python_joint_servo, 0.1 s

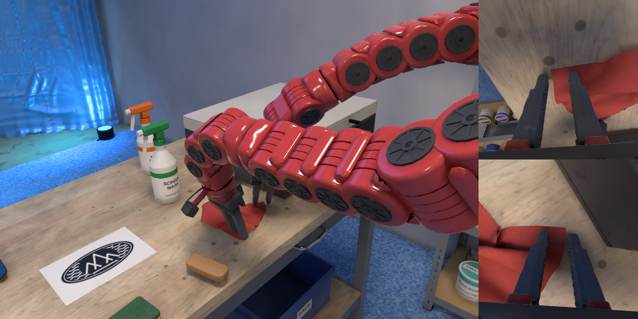R joints 5 29 -23 -8 -34 -18 -83, 687 9 23, 37 -24 -90, -59 -81 -3, 24. L joints 49 17 -27 7 -13 -31 -96, 639 146 21, 1 -31 -95, 100 -5 3, 24. Torso joints 836. Camera 121 629 553, 65 -62 -44, -71 -70 -5
right.servo_j([0.095, 0.505, -0.400, -0.137, -0.599, -0.311, -1.451])
right.gripper.move(0.024)
left.servo_j([0.859, 0.292, -0.477, 0.130, -0.232, -0.545, -1.677])
left.gripper.move(0.024)
torso.move(0.836)

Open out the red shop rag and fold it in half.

right.servo_j([0.092, 0.501, -0.394, -0.137, -0.618, -0.306, -1.447])
left.servo_j([0.857, 0.290, -0.477, 0.128, -0.234, -0.539, -1.676])
